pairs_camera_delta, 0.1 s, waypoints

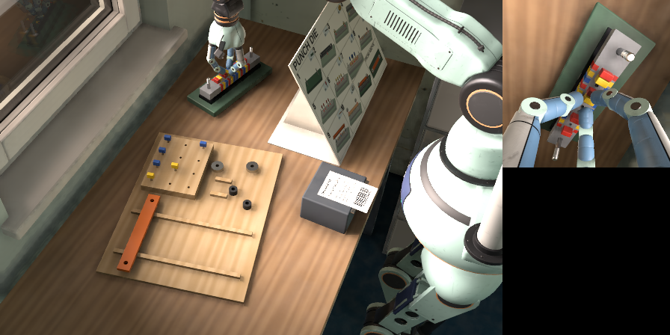R -61 -262 1644, -1 66 75, -76 -49 42, 12, tips 0 -13 146, 13 7 147, -13 7 147. Base. Camera 1149, 1 -66 -75

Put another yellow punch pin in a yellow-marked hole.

position x=+0 y=+0 z=+0 rotation rx=+0.0 ry=-0.3 rz=-0.4 grip=+7 thumb thumb_x=+0 thumb_y=-3 thumb_z=+0 index index_x=+3 index_y=+2 index_z=+0 middle middle_x=-3 middle_y=+2 middle_z=+0 | base forward=+0 left=+0 turn_left=+0.0
